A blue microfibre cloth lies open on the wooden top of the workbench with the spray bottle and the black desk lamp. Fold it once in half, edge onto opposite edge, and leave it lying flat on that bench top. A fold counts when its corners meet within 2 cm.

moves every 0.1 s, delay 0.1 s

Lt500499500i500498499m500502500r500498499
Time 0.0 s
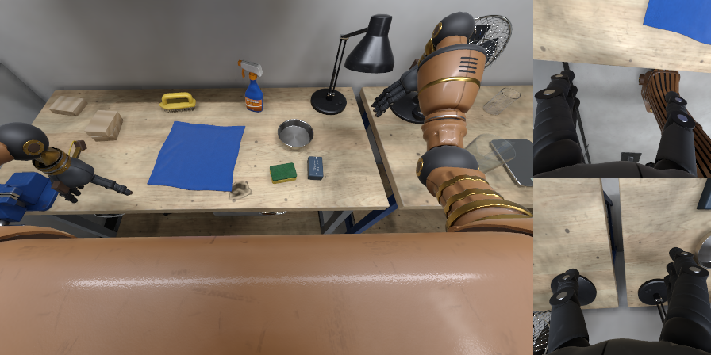C560 R610626389500600500400500498126t500425645i523574647m500574647r477574647e593594309 L377642318500600500600500502126t500576645i523426647m500426647r477426647e351546245

Lt500503498i500486493m500503500r500486493
Lt500495501i500483491m500518505r500483491
Lt500494502i500484491m500518505r500484491
Lt500492503i500485490m500518504r500485490
Lt500493502i500487490m500518502r500487490
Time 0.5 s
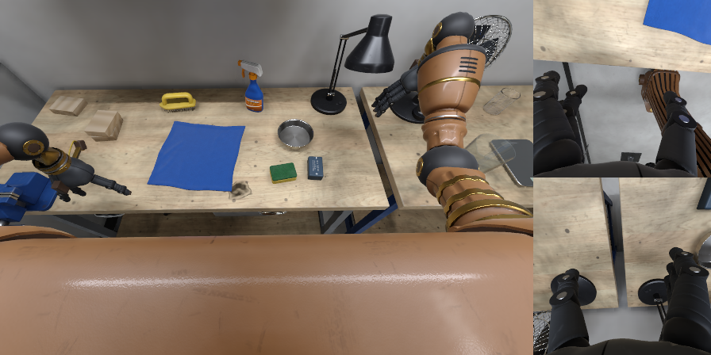C560 R610626389500600500400500498126t500425645i523574647m500574647r477574647e593594309 L377642318500600500600500502112t500572646i523409638m500442651r477409638e351546245

Li500490492m500518501r500490492
Lt500496500i500494495m500518500r500494495
Lt500495500m500518499
Lt500494500m500517498
Lt500492501m500514498
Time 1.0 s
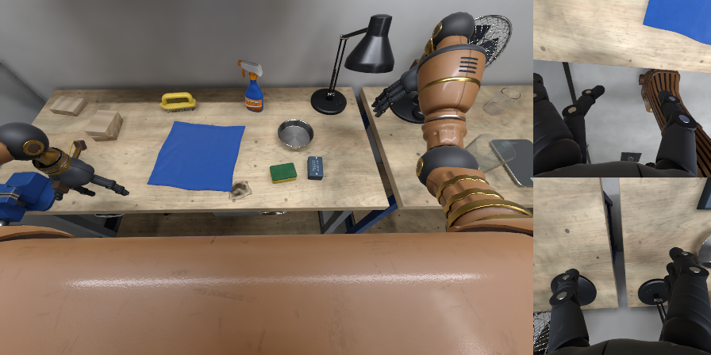C560 R610626389500600500400500498126t500425645i523574647m500574647r477574647e593594309 L377642318500600500600500502078t500564647i523397628m500468652r477397628e351546245

Lt500490500m500510497
Lt500489500m500507497
Lt500489499m500505497
Lt500489498
L503500500501500499500t500489498m500502499
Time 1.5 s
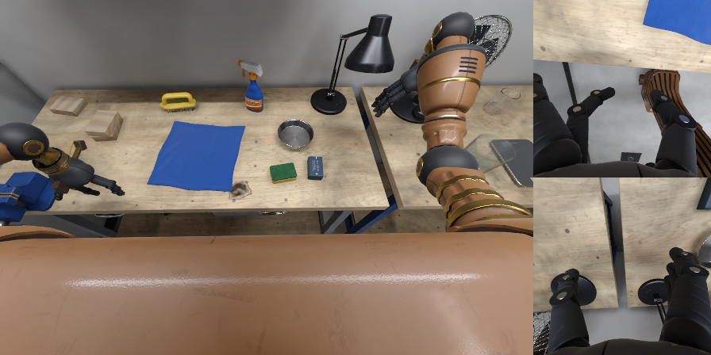C560 R610626389500600500400500498126t500425645i523574647m500574647r477574647e593594309 L377642318500600500600500502051t500551647i523396628m500482647r477396628e351546245

L507501501501499497500t500492498e500502498
R500499499 L511502502502498494500
L514503503503498492500e500505499
L519504504504497490500e500506498
L523503505504496489500e500508496
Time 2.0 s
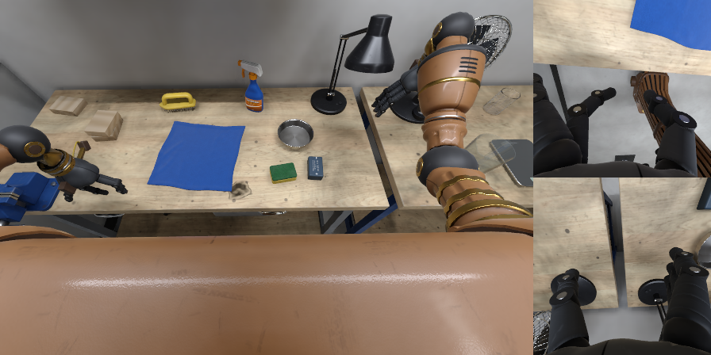C560 R610626389500600500400500498126t500425645i523574647m500574647r477574647e593595309 L383644319510599503599490505040t500541645i523396628m500483647r477396628e351549244

L527503507505495487500e500512493
L529501509506494485500e500514493
L532499510507493483500
L533496513508492481500
L534494515509490480500
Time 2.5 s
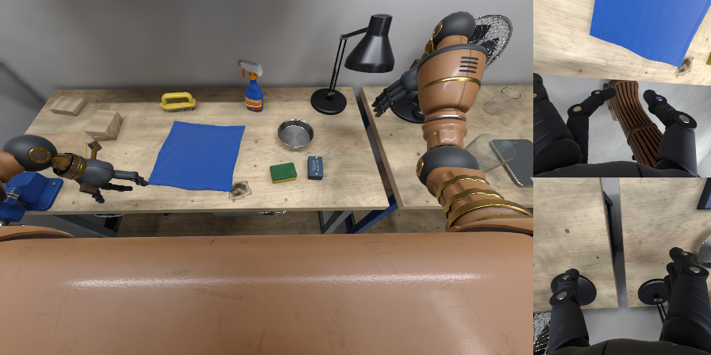C560 R610626389500600500400500498126t500425645i523574647m500574647r477574647e593594309 L399644324535592517592462513040t500541645i523396628m500483647r477396628e351554241

L533491517509488479500
L531487520509486478500
L528483523509484477500
L523480523509483476500
L518478524510481476500
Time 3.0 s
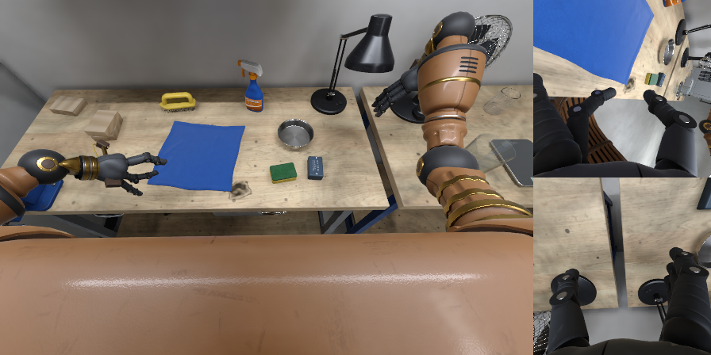C560 R610626389500600500400500498126t500425645i523574647m500574647r477574647e593594309 L416636335561567543564427524040t500541645i523396628m500483647r477396628e353566235

L511478526509478477500
L503479526507476476500
L495481524506475476500
L488484522504473476500
L481489520502472477500
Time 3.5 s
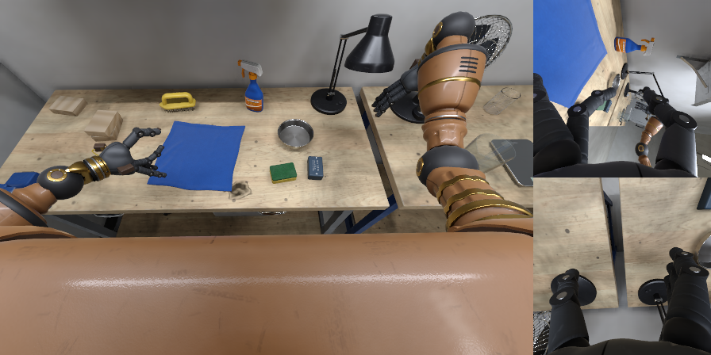C560 R610626389500600500400500498126t500425645i523574647m500574647r477574647e593594309 L418624350556531577513405529040t500541645i523396628m500483647r477396628e357579229

L475496516500471477500
L471504511498470478500
L469511505495469478500
L468518500493469479500
L470522496492471481500
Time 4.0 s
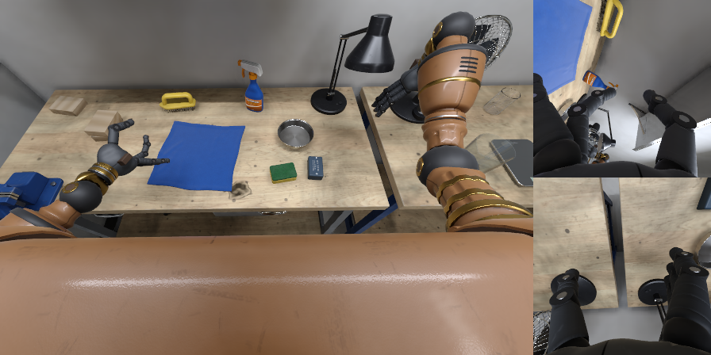C560 R610626389500600500400500498126t500425645i523574647m500574647r477574647e593594309 L402625357515520597457413524040t500541645i523396628m500483647r477396628e365594222

L475522494492472483500
L480517496493474485500
L485510499495476488500
L489505501496477489500
L493504502496478489500
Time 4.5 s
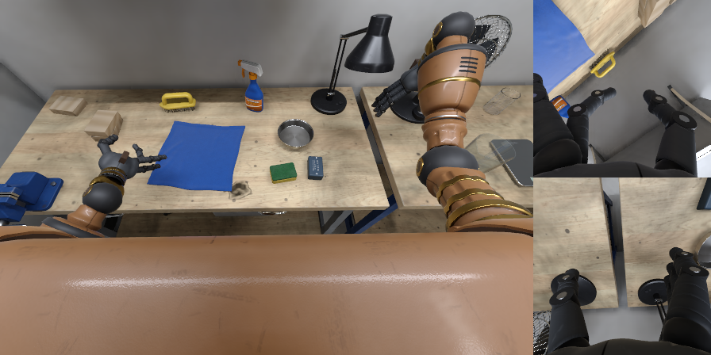C560 R610626389500600500400500498126t500425645i523574647m500574647r477574647e593594309 L389635355475532591426433504040t500541645i523396628m500483647r477396628e379611219

L494507502494479488500
L494513502492480485500
L494520502490481482500
L494526501489481480500
L495528500488482478500
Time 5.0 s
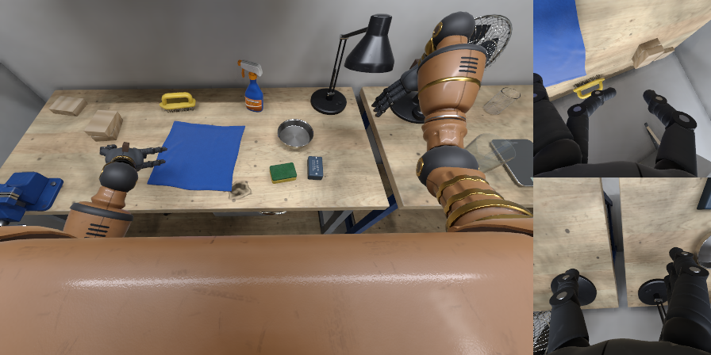C560 R610626389500600500400500498126t500425645i523574647m500574647r477574647e593594309 L385643356456555571413455481040t500541645i523396628m500483647r477396628e395625229

L497526499488482478500
L500523498487483479500
L504519497487484480500
L507515496487486482500
L509511495487487483500
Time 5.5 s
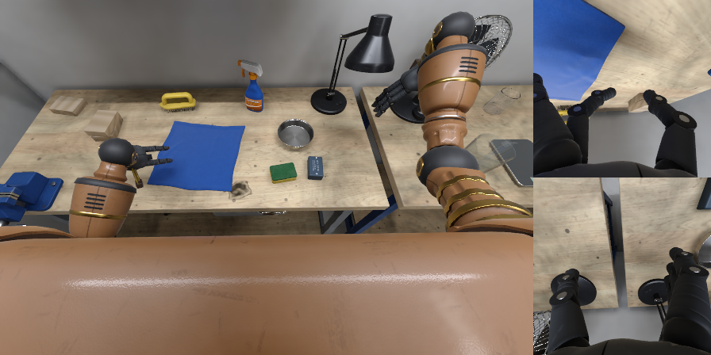C560 R610626389500600500400500498126t500425645i523574647m500574647r477574647e593594309 L386657354465584542410484459040t500541645i523396628m500483647r477396628e399627245

L511508495488488484500
L512504495489490486500
L512501495489492488500
L511499496490493489500
L511498496491493490500
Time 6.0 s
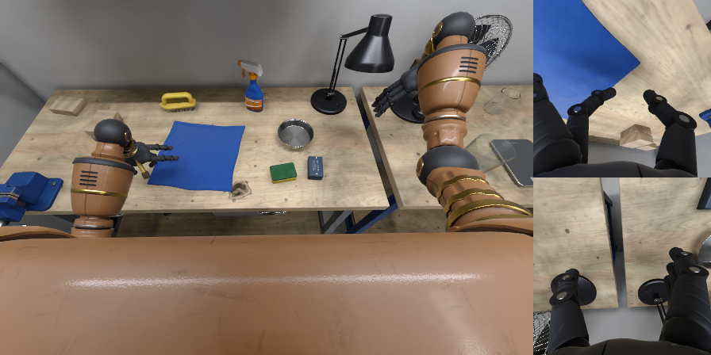C560 R610626389500600500400500498126t500425645i523574647m500574647r477574647e593594309 L393660351484597517417496444040t500541645i523396628m500483647r477396628e400625257

L510497497492494491500
L508496497493496493500
L507496497494497494500
L506496498495497495500
L504497498497498497500
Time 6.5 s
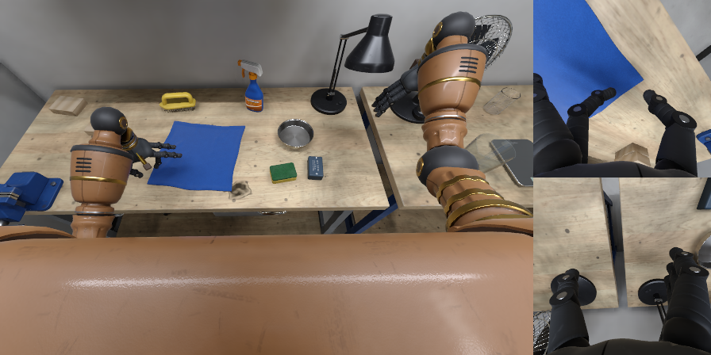C560 R610626389500600500400500498126t500425645i523574647m500574647r477574647e593594309 L398659349497600503423500437040t500541645i523396628m500483647r477396628e400623264

L503498498498499498500
hold
hold
hold
L496511504
L493522507500501500500
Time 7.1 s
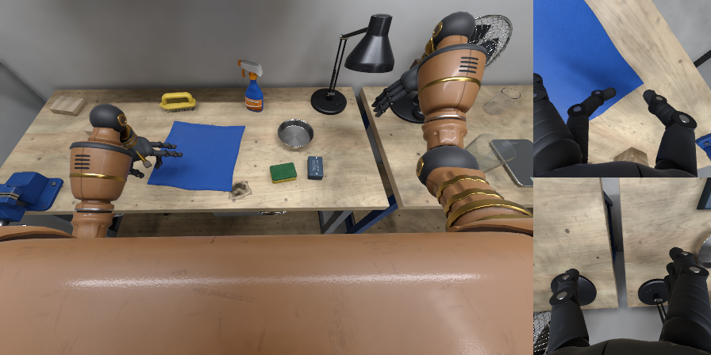C560 R610626389500600500400500498126t500425645i523574647m500574647r477574647e593594309 L399658349500600500424500436040t500541645i523396628m500483647r477396628e401623266

L492526508
L492525508500501500500
L495522505
L497518502
L499514500
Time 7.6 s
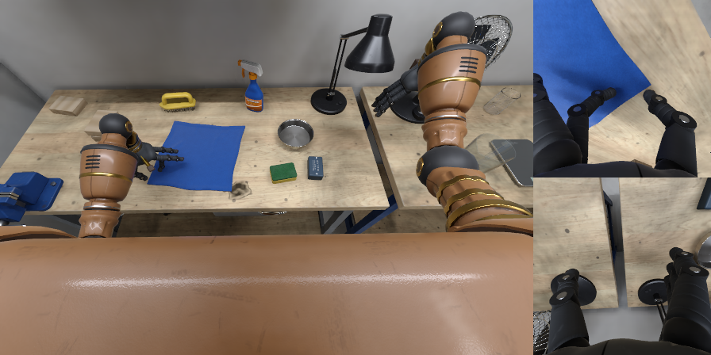C560 R610626389500600500400500498126t500425645i523574647m500574647r477574647e593594309 L395671352500600499423500437040t500541645i523396628m500483647r477396628e403623268

L500510500
hold
hold
R499500501 L499503499
hold
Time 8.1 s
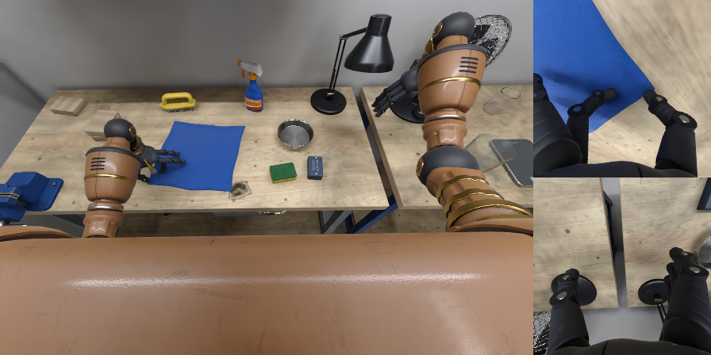C560 R610626389500600500400500498126t500425645i523574647m500574647r477574647e592594310 L395675353500600500423500437039t500542645i523396628m500485646r477396628e404624268

Lt500490500
Lt500483502
Lt500474496
Lt500474494
Lt500474492
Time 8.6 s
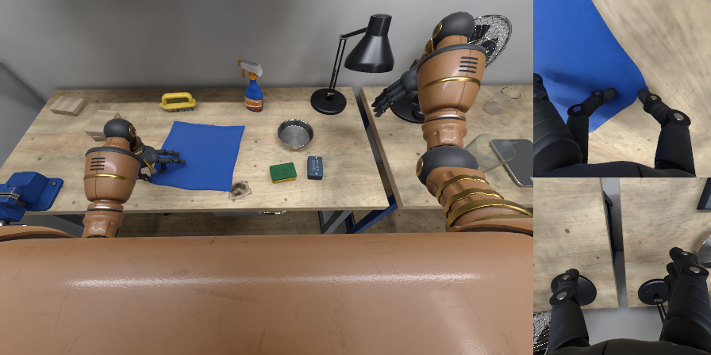C560 R610626389500600500400500498126t500425645i523574647m500574647r477574647e592594310 L394675353500600500423500437028t500529646i523396628m500484646r477396628e404624268

Lt500478492
Lt500481493
Lt500483493
hold
hold
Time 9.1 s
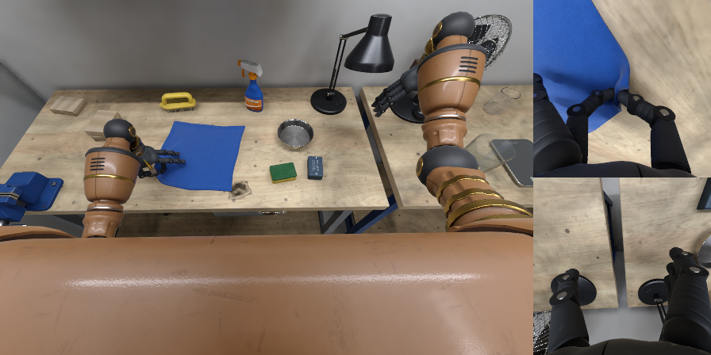C560 R610626389500600500400500498126t500425645i523574647m500574647r477574647e592594310 L394675353500600500423500437001t500502638i523396628m500483646r477396628e404624268

hold
hold
L505494499500503499500
L510485498501507498500
L514477498502511496500
L516473497503513495500
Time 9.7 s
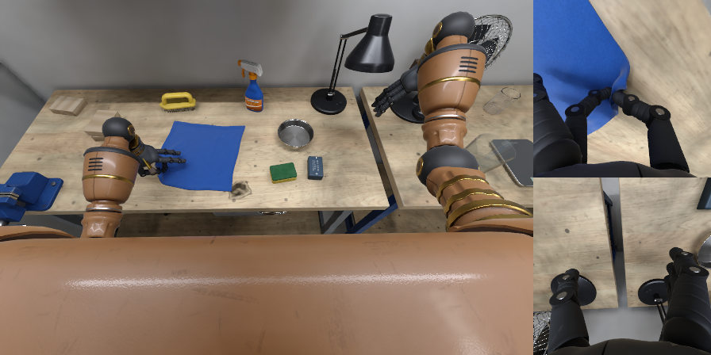C560 R610626389500600500400500498126t500425645i523574647m500574647r477574647e593594309 L397672352502600501420502441000t500495635i523396628m500479648r477396628e404624267

L518473496504514494500
L520475496505515494500
L520478497506515495500
L520480497506515495500
L521482497506516496500
